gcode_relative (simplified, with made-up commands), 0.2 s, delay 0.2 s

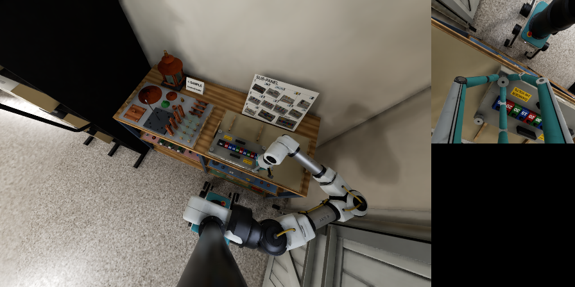R 366 -161 89, 0 1 -100, 5 100 1, 23, tips 0 -18 198, 15 9 199, -15 9 199. Base. Camera 89 12 989, 35 14 -93, 36 -93 -1

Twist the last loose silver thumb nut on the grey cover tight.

G91 G1 X-0.5 Y0.7 Z0.0 A0.4 B0.2 C23.9 S30.4
M100 (thumb) 0.0 -3.6 0.0
M100 (index) 3.1 1.6 0.2
M100 (middle) -2.8 1.8 0.1
